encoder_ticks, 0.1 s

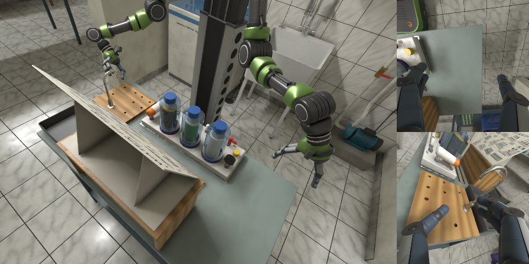R joints 28 5 69 36 -107 -67, 462 -200 116, 38 88 -29, 73 -9 68, 51, tips 0 -35 146, 12 34 147, -12 33 147. L joints 57 22 81 -18 -67 -151, 375 723 208, 0 -1 -100, 11 99 -1, 126, tips 0 75 145, 12 -73 147, -12 -73 147. Torso joints 786. Base. Camera 888 656 750, -54 -36 -76, -66 74 12
2364,2108,2836,2461,826,1287,51,0,-35,146,12,34,147,-12,33,147,2692,2300,2965,1838,1282,331,126,0,75,145,12,-73,147,-12,-73,147,786,0,0,2048

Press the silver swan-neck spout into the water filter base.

2370,2113,2776,2558,838,1357,52,0,-35,146,12,34,147,-12,34,146,2692,2300,2965,1838,1282,331,126,0,74,145,12,-73,147,-12,-73,147,786,0,0,2048
